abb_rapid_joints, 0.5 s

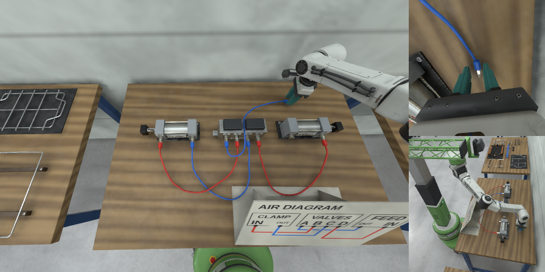R joints 46 72 -109 63 81 -66 120, 912 -211 891, 0 0 -100, 99 -14 0, 30. Torso joints 582. Base. Head 0 69. Camera 498 195 1477, 36 0 -93, 0 -100 0
MoveAbsJ [46.0,71.8,-108.5,62.9,80.9,-65.8,120.0], vmax, fine, tool0;
g_MoveTo 29.6;
Set_torso [582.2];
Set_base [0.0,0.0,0.0];
Set_head [0.0,68.8];

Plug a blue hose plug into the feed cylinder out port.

MoveAbsJ [45.2,72.0,-109.9,61.7,82.2,-64.5,119.9], vmax, fine, tool0;
Set_torso [580.2];
